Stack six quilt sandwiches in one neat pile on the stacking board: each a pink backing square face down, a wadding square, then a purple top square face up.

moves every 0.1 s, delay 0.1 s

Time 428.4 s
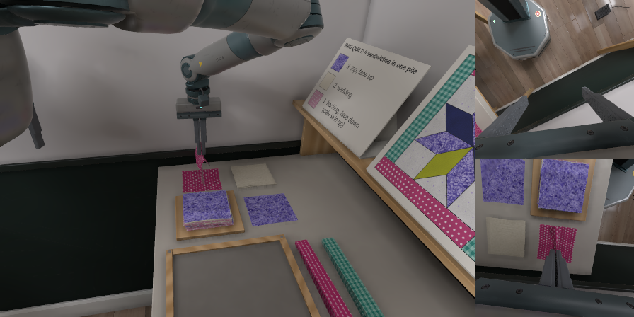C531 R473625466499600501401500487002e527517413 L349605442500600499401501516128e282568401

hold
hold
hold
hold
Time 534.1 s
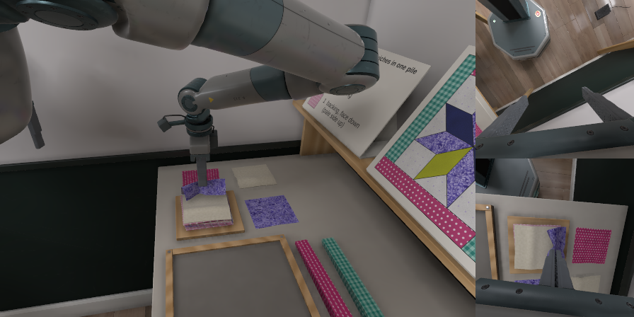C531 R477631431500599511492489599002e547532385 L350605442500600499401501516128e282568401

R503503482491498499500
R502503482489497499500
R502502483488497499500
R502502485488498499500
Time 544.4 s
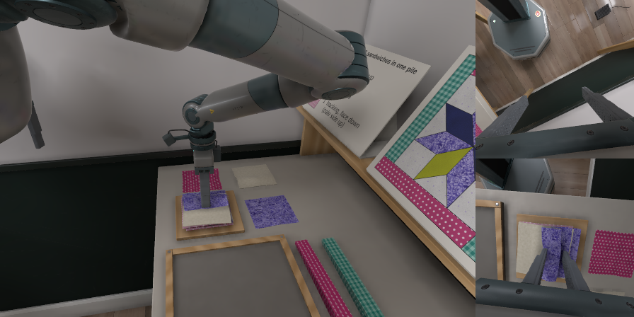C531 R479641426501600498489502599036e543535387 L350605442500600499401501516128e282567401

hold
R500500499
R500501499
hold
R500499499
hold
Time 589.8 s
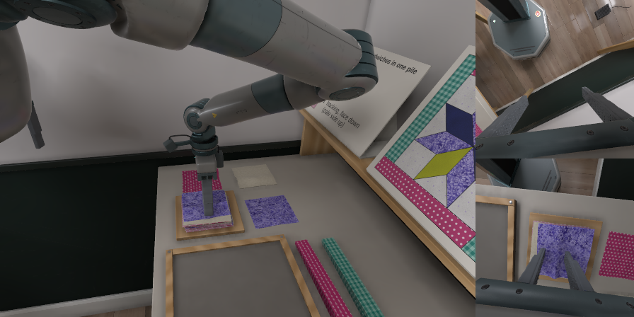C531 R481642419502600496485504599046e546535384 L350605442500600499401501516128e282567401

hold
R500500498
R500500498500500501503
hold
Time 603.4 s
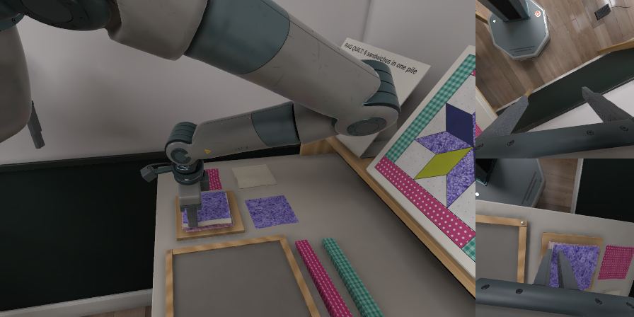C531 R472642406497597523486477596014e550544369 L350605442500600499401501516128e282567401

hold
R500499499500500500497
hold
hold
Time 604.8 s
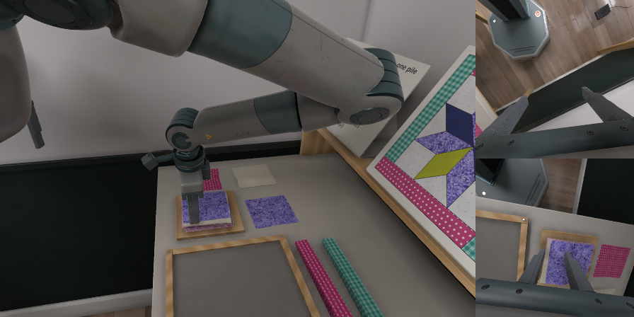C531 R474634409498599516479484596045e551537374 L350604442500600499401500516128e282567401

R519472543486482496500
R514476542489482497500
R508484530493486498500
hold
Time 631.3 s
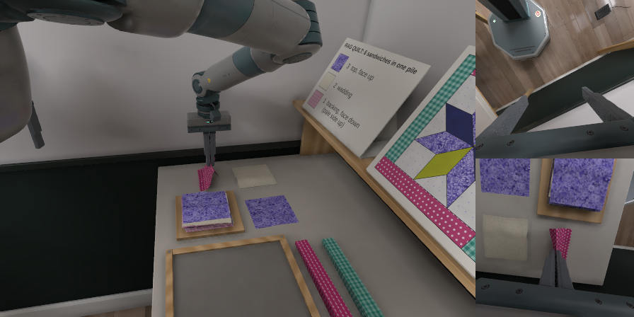C531 R479633467499600501401499484002e528522410 L349605442500600499401501516128e282567401

R494459489
R501463477
R506466465
R511475456e529481476
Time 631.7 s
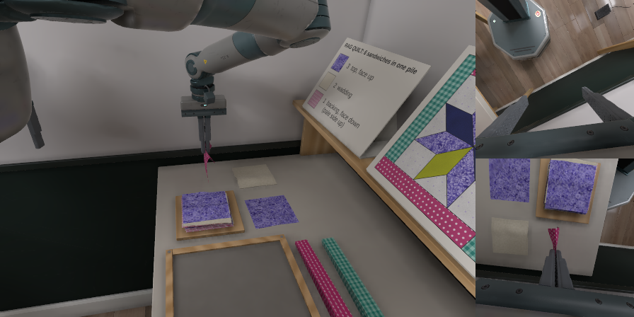C531 R477620463499600501401500485002e533515408 L349605442501600499401501516128e282567401

R514484452
R519491452
R522496455
R526498457
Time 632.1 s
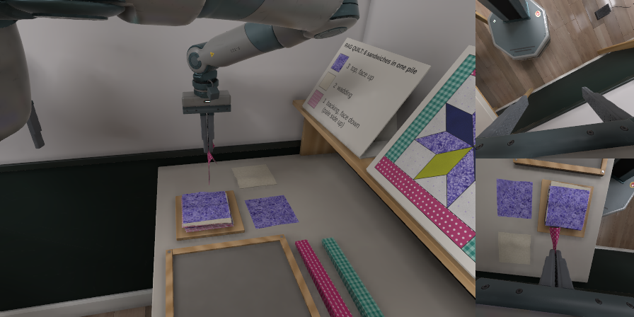C531 R482615449499600501401499485002e543511398 L349604442500600499401501516128e282567401

R527500458
R527500460
R524501462
R521502465
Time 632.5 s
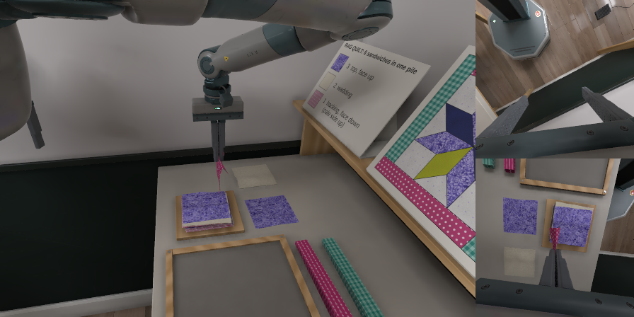C531 R490615436499600501401499485002e551510387 L350605442500600499401501516128e282567401

R517505467
R513508470
R508510473
R505508481
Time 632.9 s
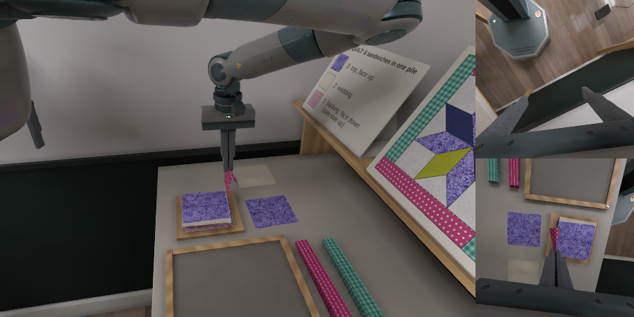C531 R496617426499600500401499485002e556511379 L350604442500600499401501516128e282567401

R502505489
hold
hold
hold
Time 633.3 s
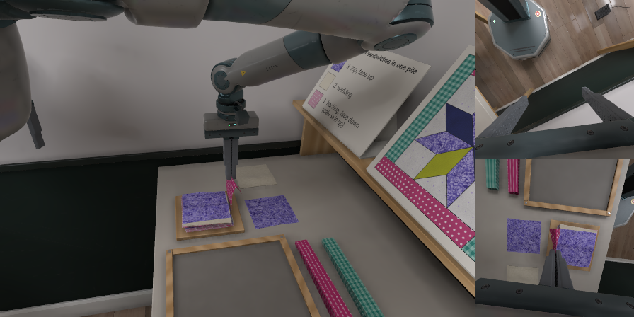C531 R497619423499600500401499485002e557512377 L350604442500600499401501516128e282567401

hold
hold
hold
hold
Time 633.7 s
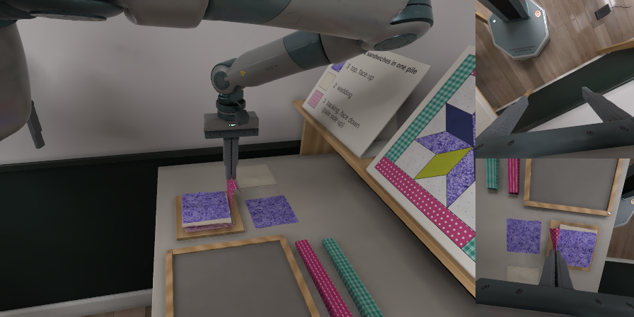C531 R497619423499600500401499485002e557512377 L350604442500600499401501516128e282567401

R498502500501499500500
R497506501501498500500
R496509500
R496510499
R493510498e495504509
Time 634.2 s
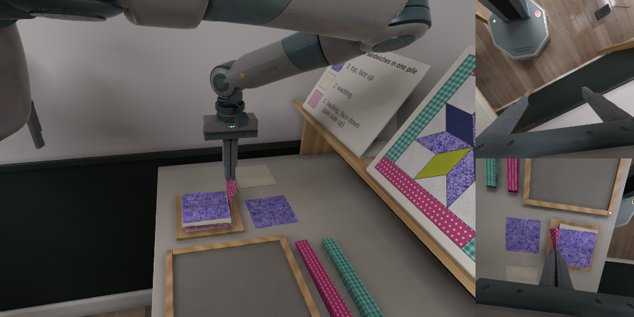C531 R496621423499600501401499483002e556513378 L350605442500600499401501516128e282567401

R489510497
R484512497501500497500
R481516497501500494500
R477520496502501490500
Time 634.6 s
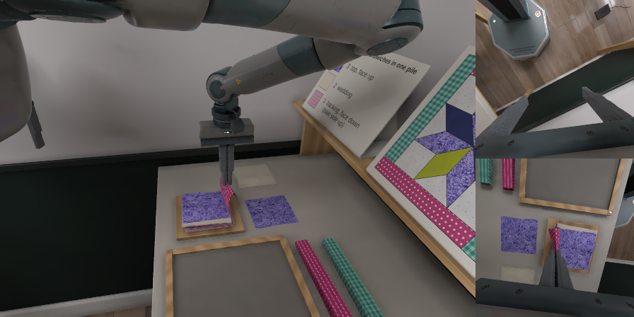C531 R493624423500600501401501483002e553516382 L350604442500600499401500516128e282567401

R474523496502501487500
R473523495503501485500
R473521496503501484500
R475519496503501484500
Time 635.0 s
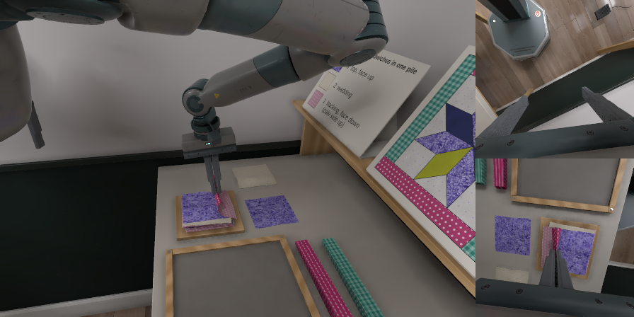C531 R485632422514599503402514484002e543524394 L350605442500600499401500516128e282567401

R477517497503501485500
R482513497502500487500
R485510497502500490500
R490506498
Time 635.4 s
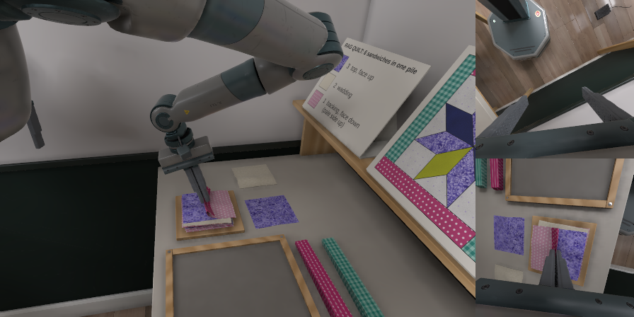C531 R479637421529595506406530485002e530532404 L349605442500600499401501516128e282567401

R494504498
hold
hold
hold
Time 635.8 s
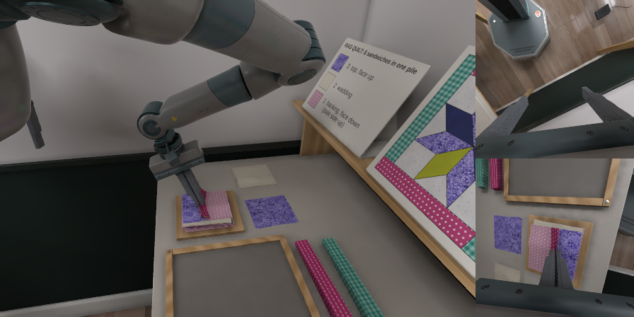C531 R477639420533594507407533486002e528534405 L349605442500600499401501516128e282567401

hold
R501499499500500499514
R503498499
R505497500
R507496500500500500514
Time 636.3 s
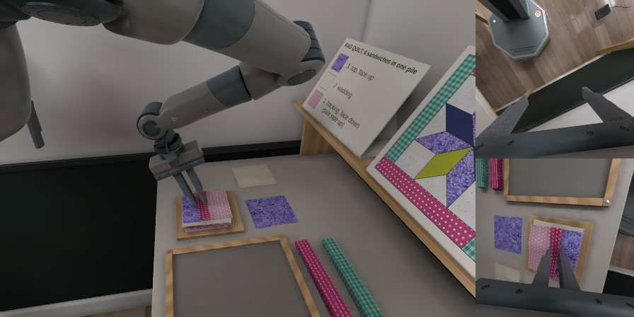C531 R477638420533594506407534486016e528534405 L349605442500600499401501516128e282567401

R509496500
R510496500500500501508
R508497500
R506498500500500501505
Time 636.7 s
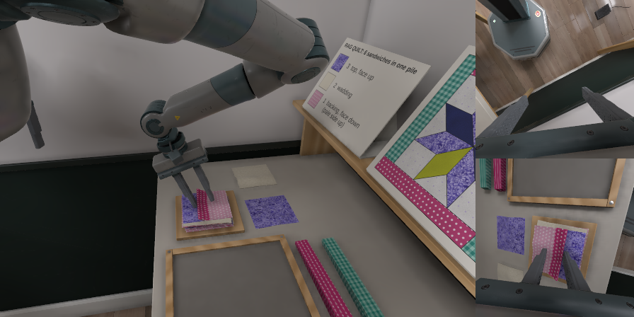C531 R480637421533594506407533486038e530532404 L349605442500600499401501516128e282567401

R501499500499500505500
R496500501498500511505
R493501501497500517500
R491502502497500520506
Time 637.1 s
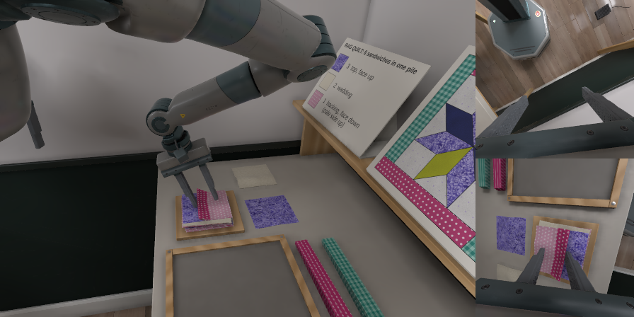C531 R480637421527596505405527485048e534531401 L349605442501600499401501516128e282567401

R491504502497500521500
R491505502497500521500
R493504501498500516500
hold
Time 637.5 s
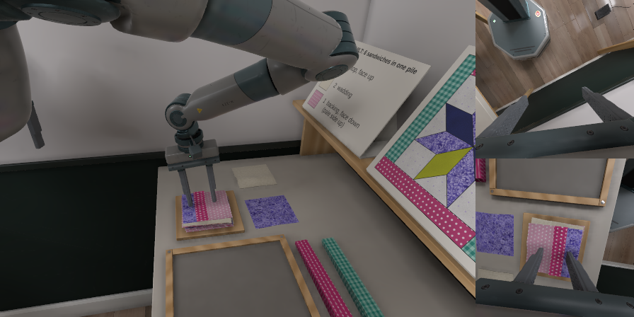C531 R477639422505600501401505485054e542529393 L350605442500600499401501516128e282567401

hold
hold
hold
hold
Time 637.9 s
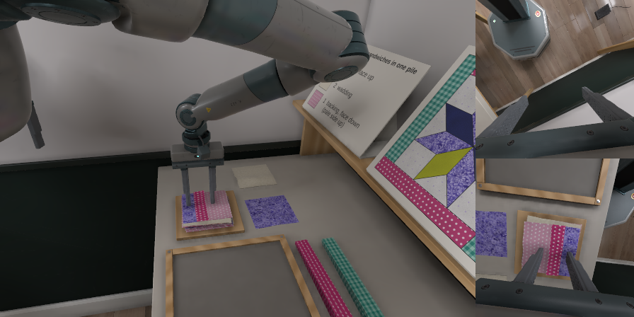C531 R476639422499600501401499485054e543528392 L349605442500600499401501516128e282567401

R500498500500499500494
R500497502500499501484
R500497504
R500498505500499501496
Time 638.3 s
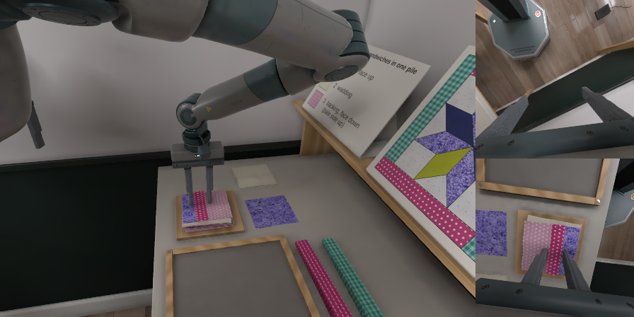C531 R476639423499600500401499484038e543528392 L350605442500600499401501516128e282567401

R499499504
R499501503
R499503502
R499505501
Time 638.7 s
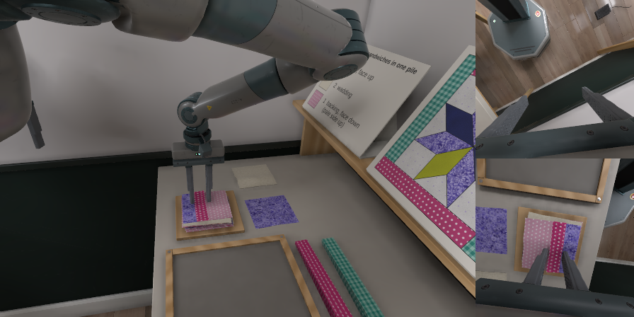C531 R476639424498600500401498483034e542528393 L350605442500600499401501516128e282567401

R500505500
R500504500
hold
R500502499
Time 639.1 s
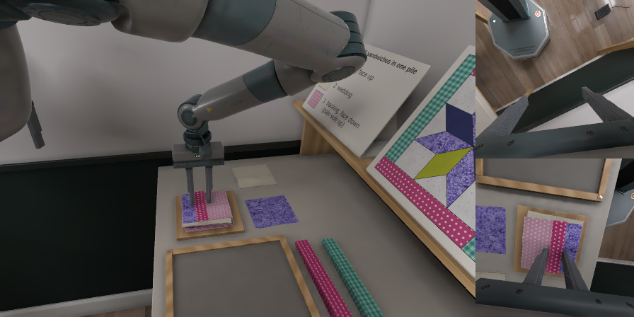C531 R476641425498600500401498483034e542529393 L350605442500600499401501516128e282567401

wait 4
R500500499
hold
hold
R501500499
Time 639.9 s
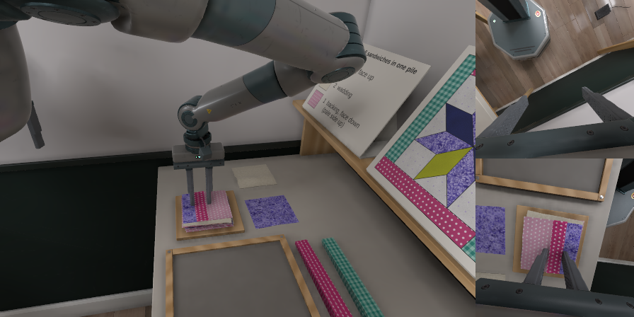C531 R476641425498600500401498483034e542529393 L349605442500600499401501516128e282567401

hold
hold
R500500499
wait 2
R499500499
R498499499500500500494
hold
R497499499500500500491
R497499498
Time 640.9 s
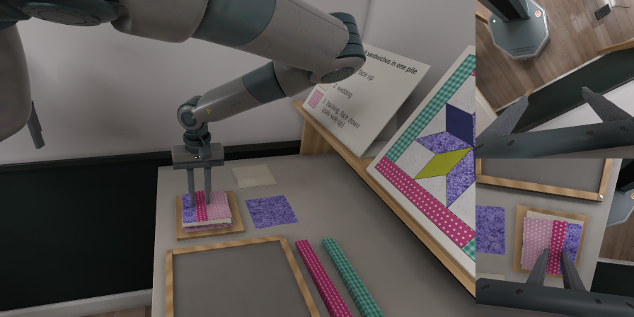C531 R475641424498600500401498483023e542529393 L350605442500600499401501516128e282567401

R497499498500500500503
R497498498
R497496498
hold
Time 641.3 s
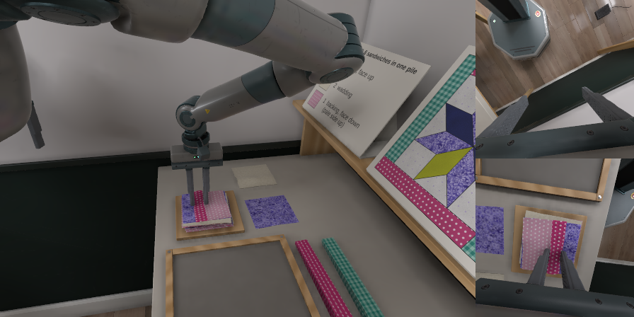C531 R475641424498600500401499483026e541529393 L350605442500600499401501516128e282567401

R498497499
hold
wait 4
R498497499
R495494498
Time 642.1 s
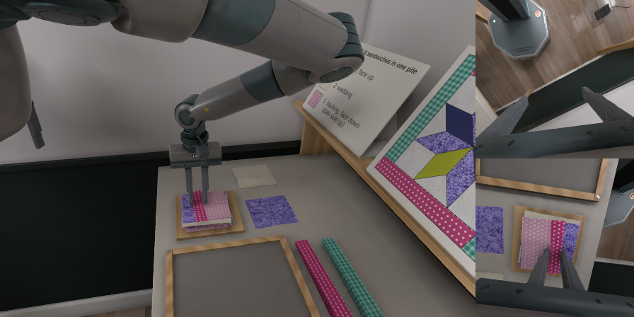C531 R474640424498600500401498483026e541529394 L350605442500600499401501516128e282567401

R492492498
R490491498
R488491498
R485492497
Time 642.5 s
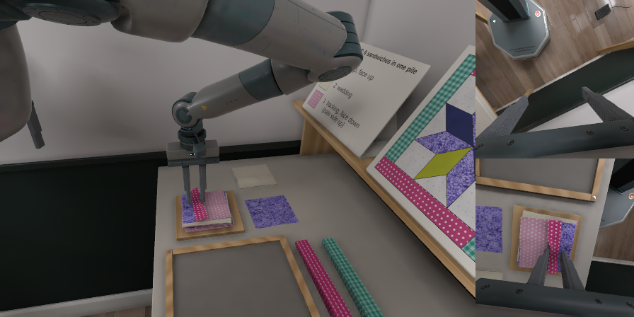C531 R472638424498600500401499483026e540529395 L350605442500600499401501516128e282567401

R482495496
R482497496e489503512
R482501496
R484504496
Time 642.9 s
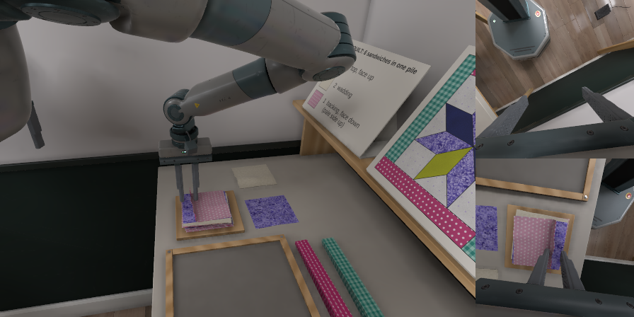C531 R467637423498600500401499483026e537530398 L349605442500600499401501516128e282567401

R489504497
hold
hold
hold
